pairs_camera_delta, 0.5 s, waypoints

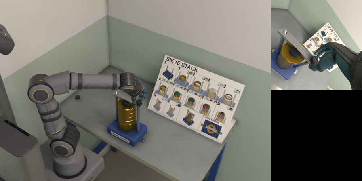R 10 48 1424, -1 76 65, 53 -55 65, 35, tips 13 16 104, 18 64 105, 4 63 105. Base. Camera 1207, 1 -76 -65

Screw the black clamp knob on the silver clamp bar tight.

position x=+2 y=+1 z=+0 rotation rx=+1.1 ry=-58.1 rz=-50.2 grip=+1 thumb thumb_x=-1 thumb_y=+0 thumb_z=+0 index index_x=+0 index_y=+0 index_z=+0 middle middle_x=+0 middle_y=+0 middle_z=+0 | base forward=+0 left=+0 turn_left=+0.0
